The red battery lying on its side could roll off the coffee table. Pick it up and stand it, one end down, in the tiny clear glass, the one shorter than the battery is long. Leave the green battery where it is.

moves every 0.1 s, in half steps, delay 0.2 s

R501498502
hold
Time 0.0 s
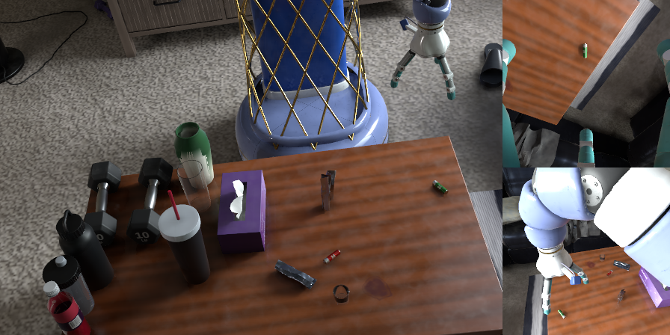C545 R569762576500600500600500503142t500418647i571541647m429541647e521700620

hold
R498500501
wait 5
R497498499t500501500i499500500m501500500
R484496484500502500500t500512500i490494500m510494500
R463494464500504500500
R442490439500508500500t500511500i491495500m509495500
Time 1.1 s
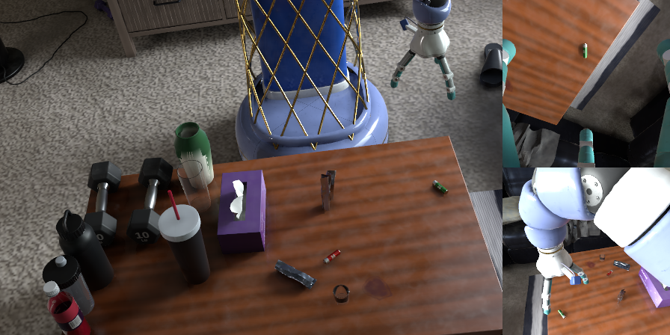C545 R569762576500600500600500503142t500418647i571541647m429541647e521700620

R425484421500510500500t500507499i491495499m509495499e442490436
R418480409500512500500t500506500i491495500m509495500
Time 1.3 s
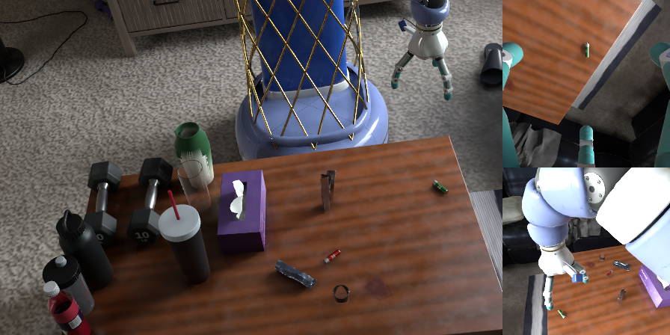C545 R568762575500600500600500503135t500425647i565538647m435538647e520699619

R412478403500514500500t500505500i491495500m509495500
R415478404500514500500t500506500i490494500m510494500
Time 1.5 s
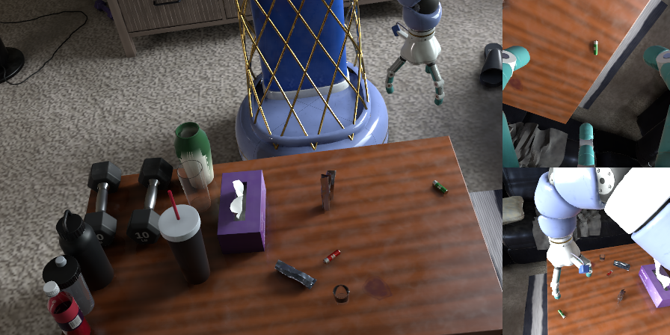C545 R561761568500600500600500499120t500432647i559534647m441534647e516699614

R414476407500514500500t500507500i496498500m504498500
R415474408498514501500t500508500i496498500m504498500
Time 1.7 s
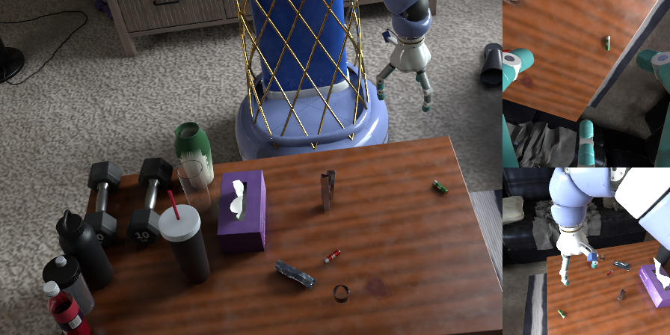C545 R554760560500600500600500496109t500436647i553531647m447531647e510697608

R416472410498514501500t500508500i497498500m503498500
R416470410498516501500t500504500i488493499m512493499
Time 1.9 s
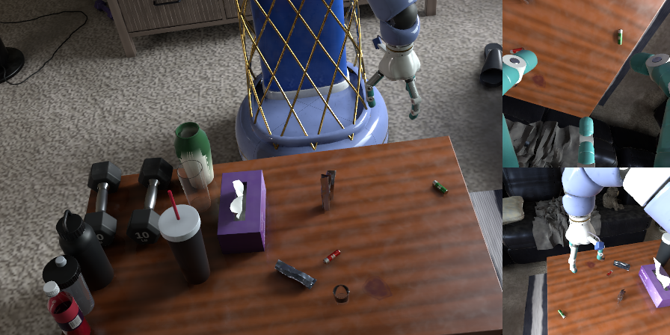C545 R546758552500600501600500492099t500439647i548528647m452528647e506695602

R412470412500516500500t500500499i498499500m502499500
R411466410500518500500t500501500
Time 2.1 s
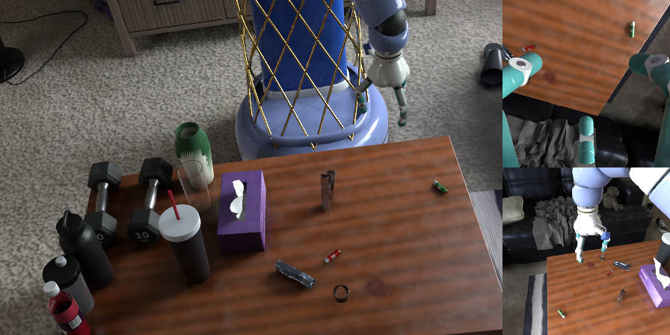C545 R539756544500600500599500488094t500444647i547527647m453527647e501693597

R414462411499516498500t500502500
R416454410498518501500
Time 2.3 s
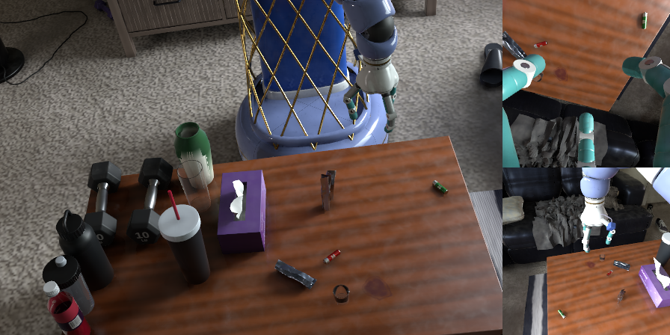C545 R532753537500600500598500483083t500446647i541524646m459524646e497690592

R417450412498518501500
R426450423498518501500
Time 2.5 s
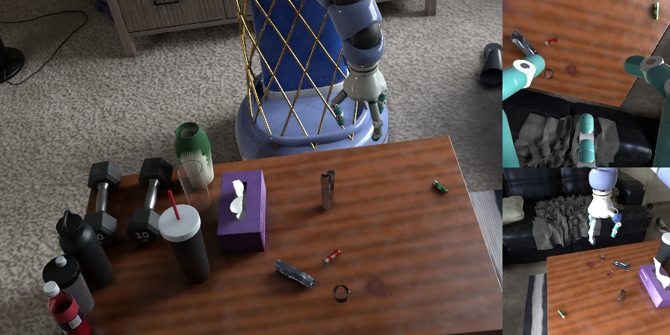C545 R526751531500600501598500479088t500446646i544525647m456525647e493687586

R436454433498516501500
R450462450500514500500
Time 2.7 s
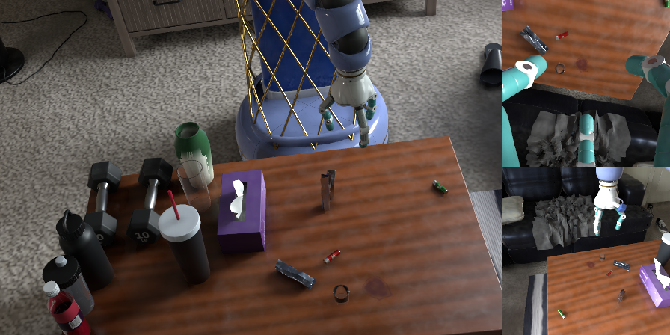C545 R517747522500600500596500473088t500448647i545526647m455526647e489682581

R463472464500510500500
R478482478
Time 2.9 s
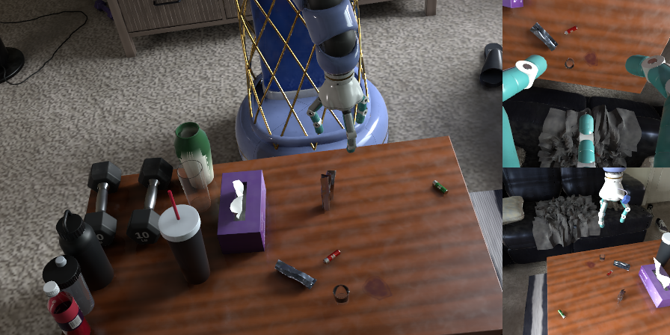C545 R511743516500600500595500468088t500448647i545526647m455526647e487678576

hold
R498494497498502501500
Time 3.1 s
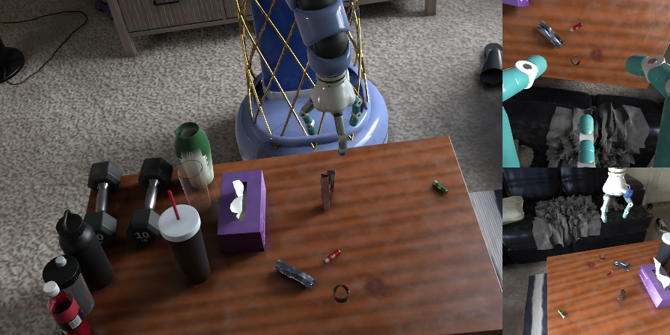C545 R508741512500600501594500465088t500448647i545526647m455526647e485674573

hold
hold
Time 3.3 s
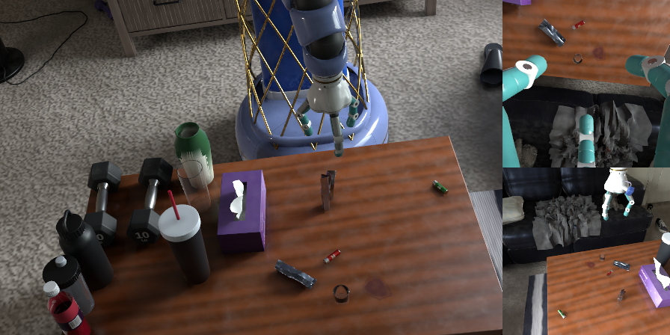C545 R506740511500600500593500464088t500448647i545526647m455526647e484673572

hold
hold
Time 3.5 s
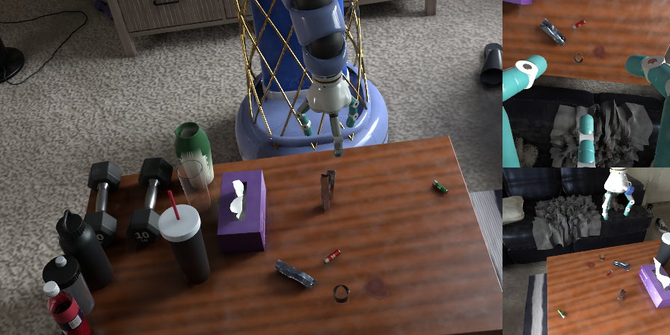C545 R506739511500600500593500464088t500448647i545526647m455526647e485673573

hold
R502496503
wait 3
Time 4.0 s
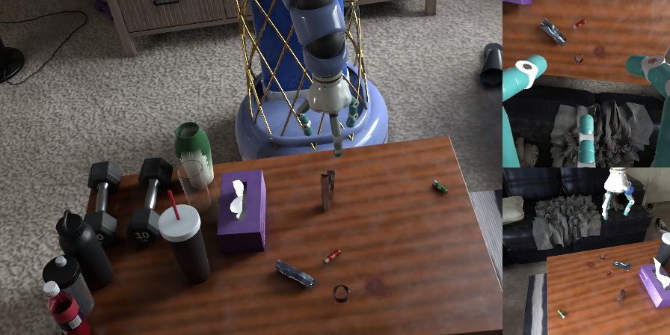C545 R506739511500600500593500463088t500448647i545526647m455526647e485673573

hold
R501502502
R501508502e502506499
R501516502e502514499
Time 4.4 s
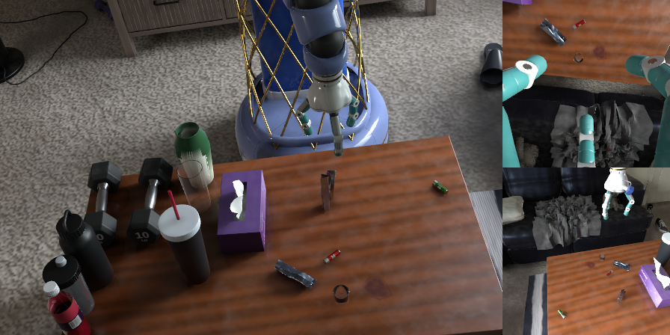C545 R506739511500600500593500463088t500448647i545526647m455526647e485673573

R501524502e500524500
R504532502e503530501
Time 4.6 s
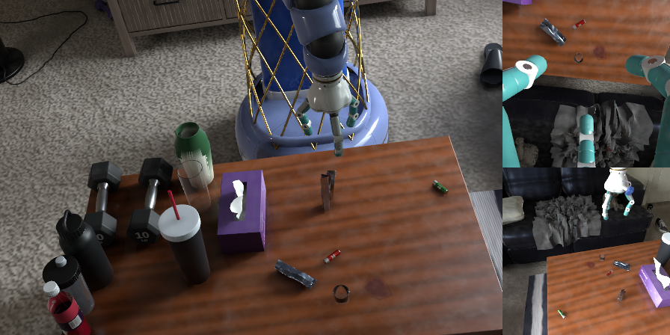C545 R506739511500600500593500463088t500448647i545526647m455526647e485674573

R501540502e500540500
R504548502e502548499
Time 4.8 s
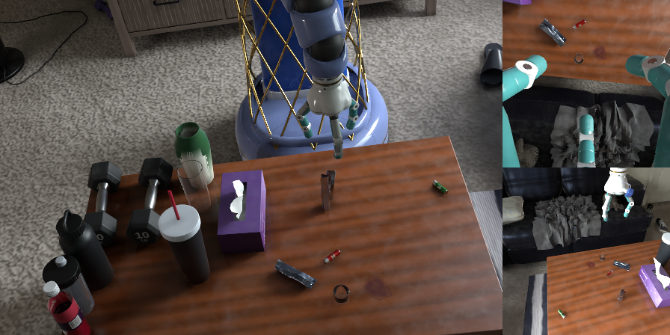C545 R506742511500600500593500463088t500448647i545526647m455526647e485675573

R499550503e500548500
R501546502e502542499
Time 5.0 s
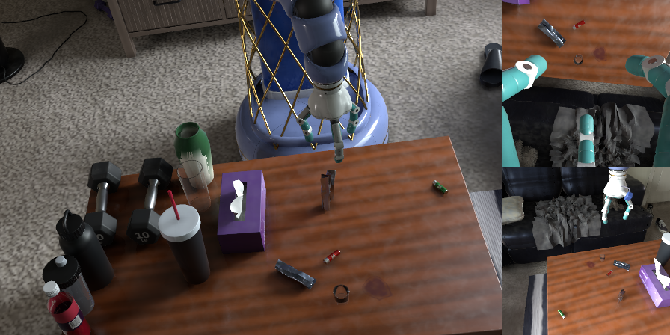C545 R507745511500600500593500464088t500448647i545526647m455526647e485678573

R501546502e500544500
R501544502e502542499
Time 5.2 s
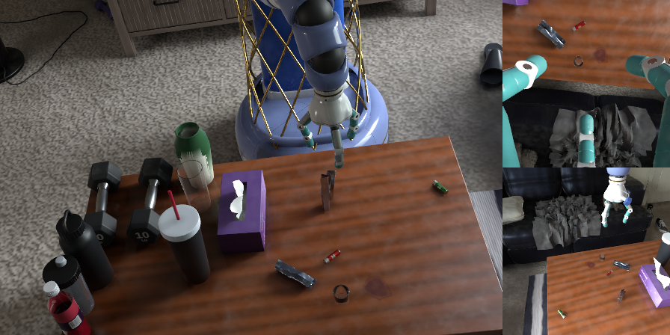C545 R506749511500600500593500463088t500448647i545526647m455526647e485683573

R498548501e499548498
R499546503e500546500
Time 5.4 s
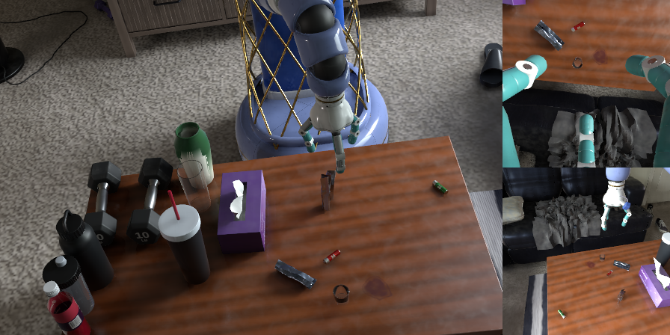C545 R507752511500600500593500464088t500448647i545526647m455526647e485686573

R502544503e502546499
R501544502e500546500
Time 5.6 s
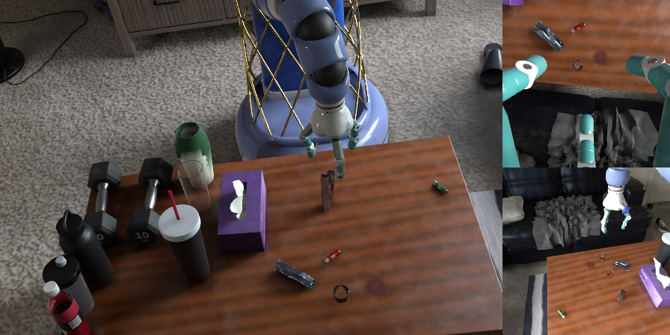C545 R506757511500600500593500463088t500448647i545526647m455526647e485690573

R501544502e502544499
R501546502e502546499
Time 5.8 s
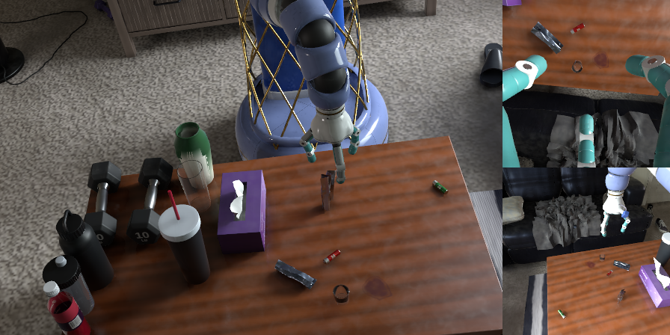C545 R506761511500600500593500463088t500448647i545526647m455526647e485694573

R501548502e500550500
R501552502e500554500
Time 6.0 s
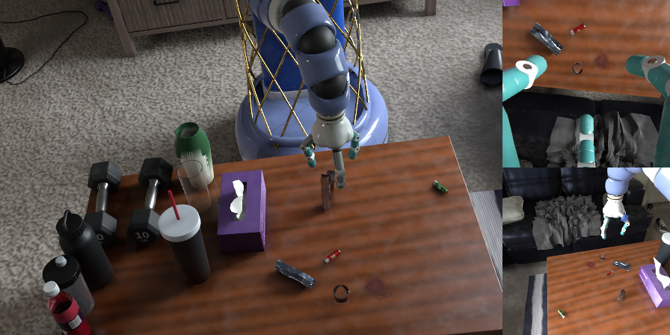C545 R506765511500600500593500463088t500448647i545526647m455526647e485698573

R501552502e502552499
R501552502e500552500
